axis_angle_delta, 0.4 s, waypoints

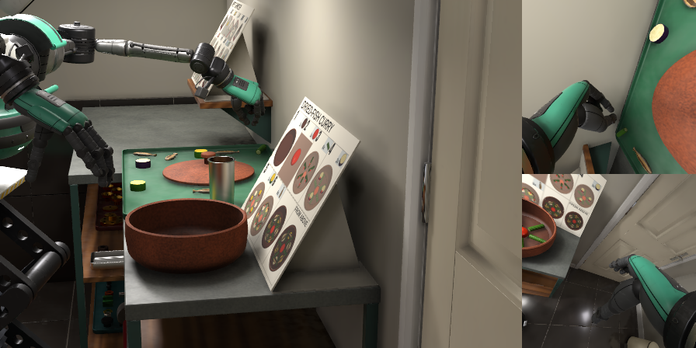R 340 -400 247, 1 0 -100, 100 0 1, 96, tips 15 -12 123, 21 106 124, 4 106 125, -13 107 122, -28 104 102. L 513 576 128, 6 52 -85, -99 14 2, 0, tips 15 -38 124, 16 -56 125, 6 -43 74, -10 -40 66, -22 -39 60. Base. Camera 736 -1566 582, -9 96 -27, 100 9 0

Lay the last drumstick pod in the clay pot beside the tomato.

right position: 0.0 0.0 0.0; thumb: 0.0 0.0 0.0; index: 0.0 0.0 0.0
left position: 1.0 14.0 -4.7; rotation: 0.73 -0.22 -0.65 4.8; gripper: 0.0; thumb: 0.0 0.0 0.0; index: 0.0 0.0 0.0; ring: 0.0 0.0 0.1; little: 0.0 0.0 0.0
